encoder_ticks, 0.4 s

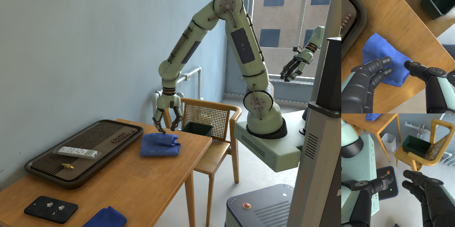R joints -35 -16 -35 141 -5 56 -4, 326 -158 972, 7 60 -80, 96 -26 -11, 23, tips 0 -23 176, 15 22 178, -15 21 178. L joints 50 -1 -7 130 -31 37 42, 244 581 834, 3 7 -100, 6 -100 -7, 30, tips 0 27 177, 15 -26 178, -15 -25 178. Torso joints 399. Camera -782 873 1384, 87 -26 -41, -30 -95 -4
1647,1861,1648,3657,1989,2690,2003,23,0,-23,176,15,22,178,-15,21,178,2621,2032,1963,3525,1694,2467,2531,30,0,27,177,15,-26,178,-15,-25,178,399

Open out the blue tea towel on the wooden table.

1647,1861,1648,3657,1990,2690,2003,23,0,-23,176,15,23,178,-15,21,178,2612,1998,1949,3563,1690,2434,2352,30,0,27,176,15,-25,178,-15,-26,179,399
